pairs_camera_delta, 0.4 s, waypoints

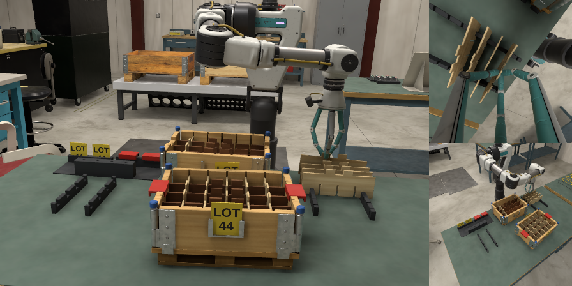R 344 34 1253, -2 95 31, 12 -30 95, 1, tips 0 -9 199, 5 4 199, -4 3 199. Base. Camera 507, 2 -95 -31

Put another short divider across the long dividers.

position x=+1 y=-93 z=-30 rotation rx=+0.2 ry=-0.2 rz=+0.2 grip=-1 thumb thumb_x=+0 thumb_y=+8 thumb_z=-3 index index_x=-9 index_y=-6 index_z=-4 middle middle_x=+8 middle_y=-6 middle_z=-4 | base forward=+0 left=+0 turn_left=+0.0
